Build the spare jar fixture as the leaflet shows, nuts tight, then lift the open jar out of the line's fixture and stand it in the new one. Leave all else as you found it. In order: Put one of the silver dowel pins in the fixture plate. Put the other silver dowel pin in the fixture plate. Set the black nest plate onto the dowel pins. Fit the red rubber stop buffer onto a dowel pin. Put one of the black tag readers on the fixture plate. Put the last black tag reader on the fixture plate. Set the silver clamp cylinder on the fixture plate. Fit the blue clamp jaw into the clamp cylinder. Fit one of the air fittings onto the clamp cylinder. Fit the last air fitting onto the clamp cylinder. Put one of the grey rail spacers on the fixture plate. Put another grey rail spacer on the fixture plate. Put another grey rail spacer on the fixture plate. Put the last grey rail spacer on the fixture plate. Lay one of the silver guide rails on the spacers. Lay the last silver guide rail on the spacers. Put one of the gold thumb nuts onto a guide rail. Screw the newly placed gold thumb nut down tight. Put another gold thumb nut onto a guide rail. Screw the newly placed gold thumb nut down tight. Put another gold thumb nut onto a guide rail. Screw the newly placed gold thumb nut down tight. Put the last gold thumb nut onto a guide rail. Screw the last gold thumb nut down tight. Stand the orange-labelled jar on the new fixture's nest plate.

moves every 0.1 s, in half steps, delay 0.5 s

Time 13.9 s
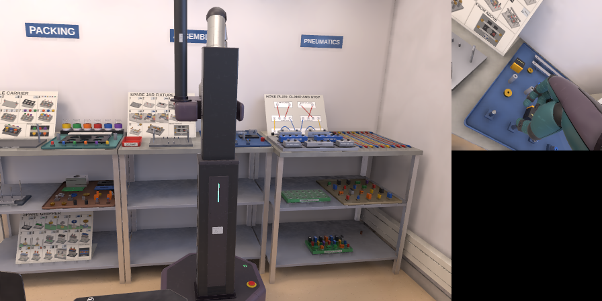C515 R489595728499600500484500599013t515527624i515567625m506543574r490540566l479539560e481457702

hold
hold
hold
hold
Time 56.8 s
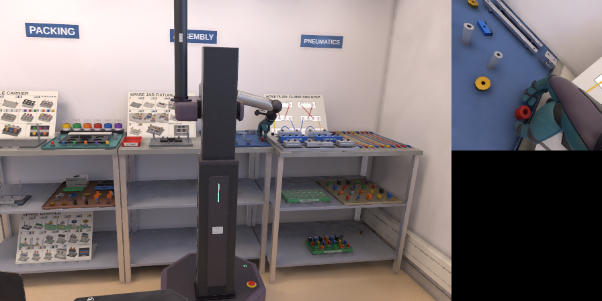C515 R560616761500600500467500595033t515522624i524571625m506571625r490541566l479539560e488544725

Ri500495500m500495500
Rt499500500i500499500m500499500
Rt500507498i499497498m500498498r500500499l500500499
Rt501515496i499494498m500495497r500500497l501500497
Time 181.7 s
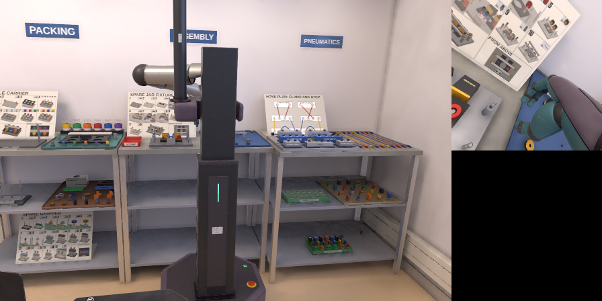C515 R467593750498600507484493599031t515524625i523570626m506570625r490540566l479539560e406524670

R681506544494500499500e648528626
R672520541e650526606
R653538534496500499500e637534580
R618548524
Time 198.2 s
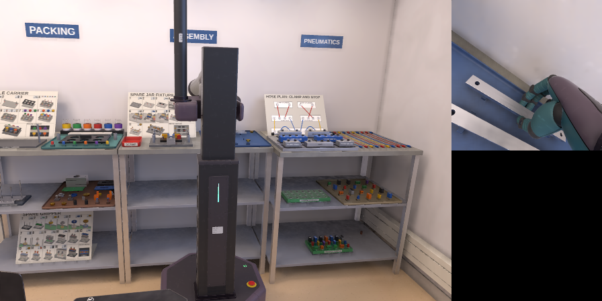C515 R508616814500600500485500599013t515531624i523559625m506560625r490540563l479539557e462541722

hold
hold
R500484498r499501499l500501499
R500464498
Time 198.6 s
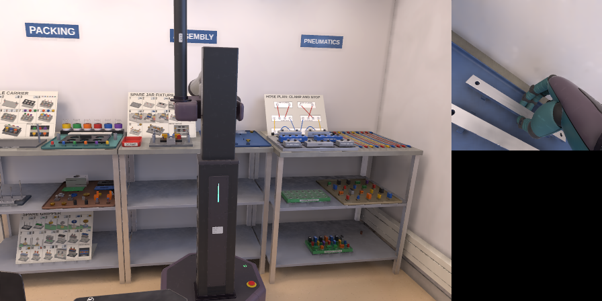C515 R508616814500600500485500599013t515531624i523559625m507559625r490540559l479540554e462541722

R499428496e482470501
R494396487m499492496r500501499l500501499e468458499
R474384456
R449390421
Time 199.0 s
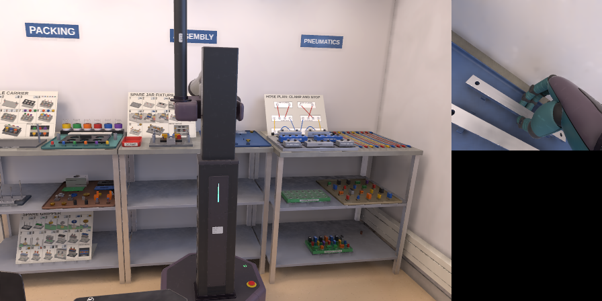C515 R508616814500600500485500599013t515531624i524559625m507559625r490541557l479541552e462541722

R424422387e373460442
R405456368e359476418
R390482362e358490399
R379492364e364492386
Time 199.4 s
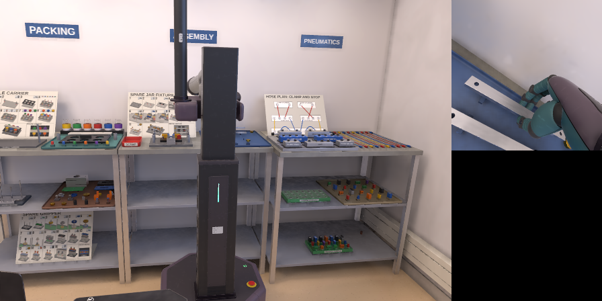C515 R508605814500600500485500599013t515531624i524559625m507559625r490542556l478542551e457535721

R368498372498498500500e374492375
R360500381e382492362
R356500387e391486352
R353500390e405484344
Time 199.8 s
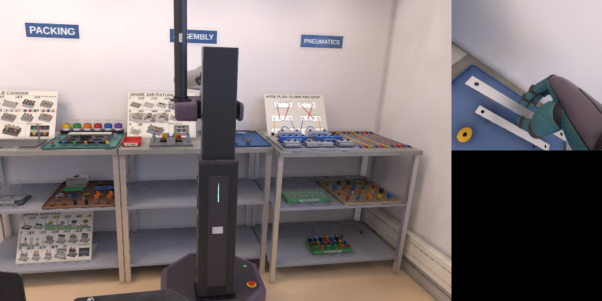C515 R496593797500600501485499599013t515531624i524559625m506559625r490542556l478542551e435529710

R353500392e418482336
R352500394e433478332
R350500394e446470326
R354498395e462468328
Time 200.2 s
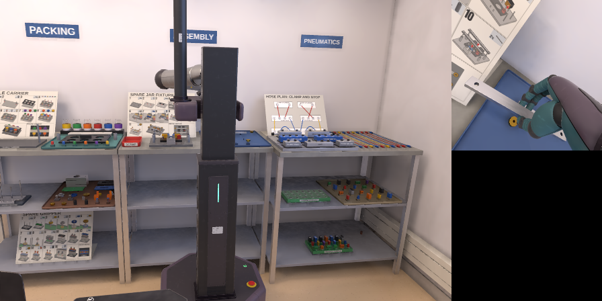C515 R475593778500600501485499599013t515531624i524559625m506559625r490542556l478542551e416528689

R361500402e476464340
R378502412e489466363
R409512433e497478400
R440516454e500490433
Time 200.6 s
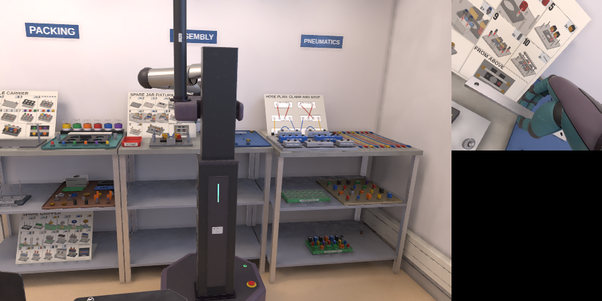C515 R451593761500600500485500599013t515531624i524559625m506559625r490542556l478542551e404525663

R469514475e502504464
Re500500484
R497502495
hold
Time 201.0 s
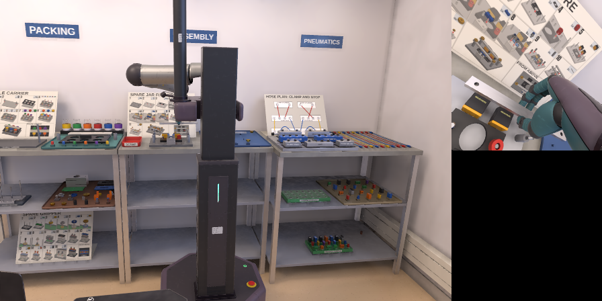C515 R429593746500600500485500599013t515531624i524559625m506559625r490542556l478542551e401520640

hold
hold
hold
R502502498500502502500
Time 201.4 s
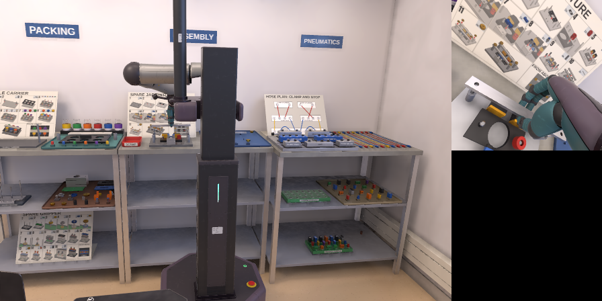C515 R423596742500600500485500599013t515531624i524559625m506559625r490542556l478542551e401520636

R502508500502504502500
R502510500502504502500
R502512500502504502500
R502510498
R502510498
R502506500t503517495r500501500
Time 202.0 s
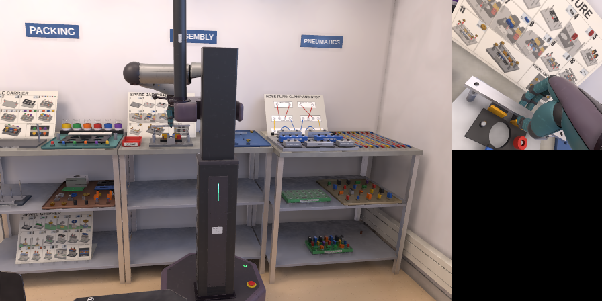C515 R423596742499600500485500599013t515531624i524559625m506559625r490542556l478542551e401520636

R501504504
R502502500
R503502494
R504502490
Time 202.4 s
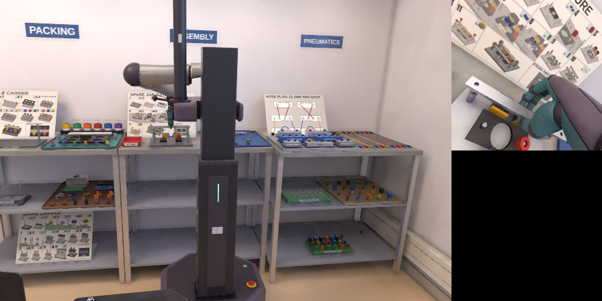C515 R423598742498600500487499599013t515531624i524559625m506559625r490542556l478542551e401521636

hold
R503502494
R502506498
R502510500
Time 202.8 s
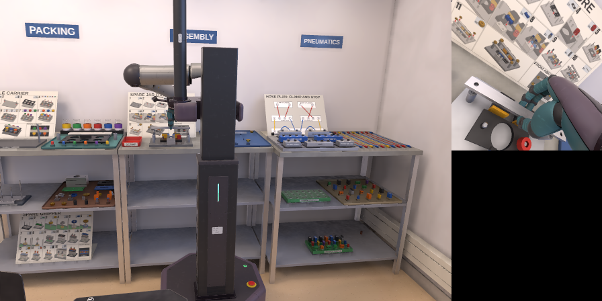C515 R423599742498600500487499599013t515531624i524558625m506559625r490543556l478542551e401522636

R502512500
R504510501
R504508501
R502506498
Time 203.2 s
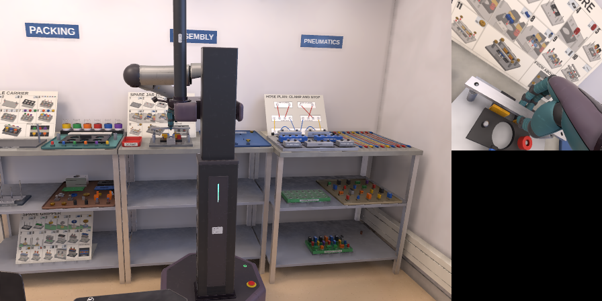C515 R423599742498600501487499599013t515531624i524559625m506560625r490543556l478542551e401522636

R498504498
R500506498
R502508498
R502510498
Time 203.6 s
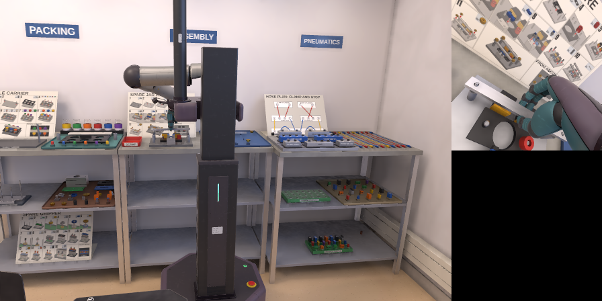C515 R423601742498600500487499599013t515531624i524559625m506560625r490543556l478542551e401524636

R502510500
hold
hold
hold
